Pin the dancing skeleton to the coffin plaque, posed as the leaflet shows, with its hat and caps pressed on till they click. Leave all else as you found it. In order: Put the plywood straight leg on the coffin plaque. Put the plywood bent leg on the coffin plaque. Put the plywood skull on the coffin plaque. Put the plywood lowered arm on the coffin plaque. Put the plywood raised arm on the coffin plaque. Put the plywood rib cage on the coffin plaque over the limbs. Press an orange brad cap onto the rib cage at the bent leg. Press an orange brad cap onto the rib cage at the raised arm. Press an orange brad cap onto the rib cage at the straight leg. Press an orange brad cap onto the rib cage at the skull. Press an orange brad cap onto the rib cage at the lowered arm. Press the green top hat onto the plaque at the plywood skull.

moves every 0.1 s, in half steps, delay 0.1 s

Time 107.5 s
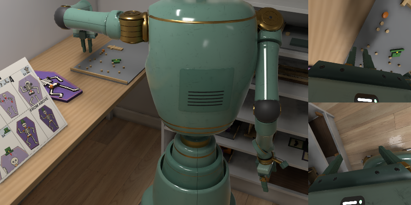C534 R627799532529596499450514415110e597680504 L418705668499600499598500480021e412631596

L564500588502492499500
L553500573500494500500
L538510550501496502500
L521522529
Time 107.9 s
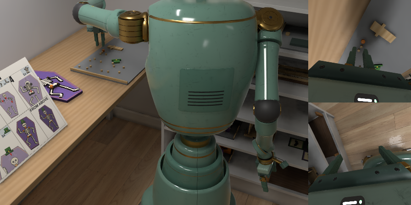C534 R627799532529596499450514415110e597680504 L431706685500600499599500485021e427634614

L507526512
L499524503
L497514499
L497506499
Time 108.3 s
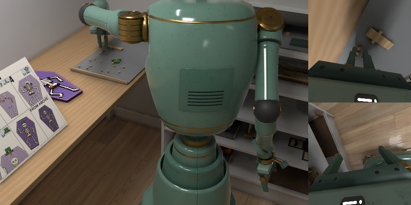C534 R627799532529596499450514415110e597680504 L433711688499600499599501486021e432637618

hold
L500500500
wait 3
L500502500
L500506500
L500510500
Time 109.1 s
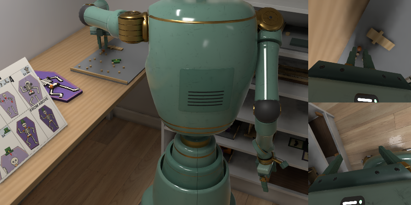C534 R627799532529596499450514415110e597680504 L433712688499600500599501486021e432638618

L500510500
L500512500
L500512500
L500508500
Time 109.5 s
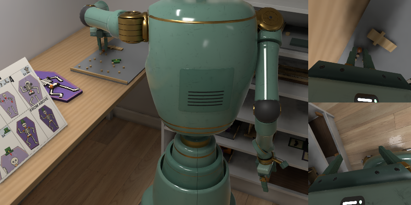C534 R627799532529596499450514415110e597680504 L432714688499600500599501486021e433639619

hold
L502500499
L502500499500500500479
hold
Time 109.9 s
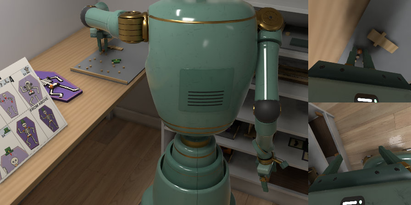C534 R627799532529596499450514415110e597680504 L433715688499600500599501486021e433640619

hold
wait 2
L500496500
L500492500
hold
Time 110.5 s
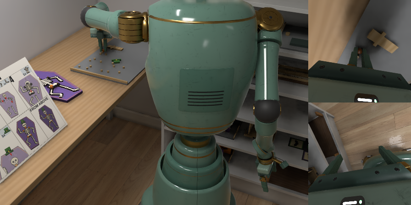C534 R627799532529596499450514415110e597680504 L433715688499600500599501486013e433640619

hold
hold
L499490498
L500476496e488480495
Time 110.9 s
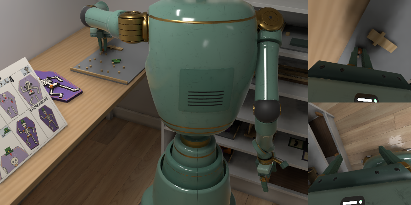C534 R627799532529596499450514415110e597680504 L433714688499600500599501486013e433639619

L497460490
L495454482
L486464464
R500500500 L476480442
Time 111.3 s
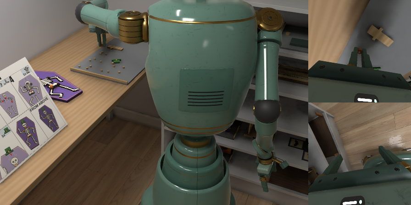C534 R627799532529596499450514415110e597680504 L432706686499600500599501486013e429635616

L463490420
L454496404
L450498393
L447500387
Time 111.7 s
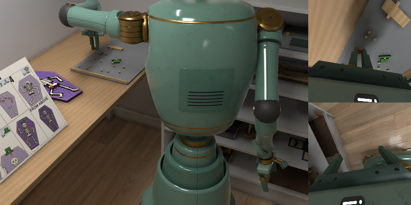C534 R627799532529596499450514415110e597680504 L424705668498600500599502486013e416632601

L445500384
L445500384
L446502386
L446504386
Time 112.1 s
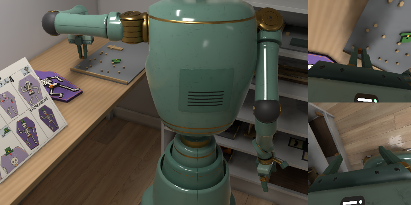C534 R627799532529596499450514415110e597680504 L412704644499600500599501486013e405630578

L447500387
L447496387
L448496392e506494393
L450498395e513500401
